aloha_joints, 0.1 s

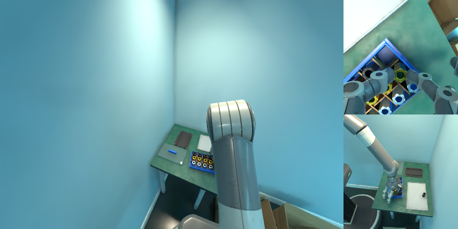R joints -33 34 -31 118 10 36 113, 540 17 866, 5 -12 -99, -68 -73 6, 18, tips 0 -22 175, 30 95 176, 0 19 178, -30 96 176. Torso joints 755. Base. Camera 22 184 1637, 75 25 -62, 32 -95 0
[-0.577, 0.600, -0.550, 2.063, 0.179, 0.621, 1.979, 0.12, 0.000, -0.022, 0.175, 0.030, 0.095, 0.176, 0.000, 0.019, 0.178, -0.030, 0.096, 0.176, 0.755, 0.000, 0.000, 0.000]

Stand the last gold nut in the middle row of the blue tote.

[-0.573, 0.607, -0.542, 2.066, 0.190, 0.606, 1.979, 0.02, 0.000, -0.010, 0.171, 0.030, 0.095, 0.176, 0.000, 0.000, 0.170, -0.030, 0.096, 0.176, 0.755, 0.000, 0.000, 0.000]
